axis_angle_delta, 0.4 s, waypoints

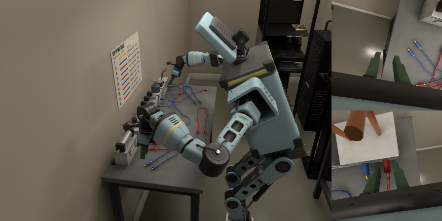R 612 -649 54, 44 3 -90, 8 -100 1, 28. L 485 446 187, 17 0 -99, 2 -100 0, 28. Base. Camera 148 1340 916, 22 -85 -48, -97 -23 -4

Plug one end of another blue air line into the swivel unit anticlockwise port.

right position: -3.4 2.3 3.4; rotation: 0.00 0.02 1.00 24.5
left position: 0.0 -0.1 0.0
base: 0.0 0.0 0.0
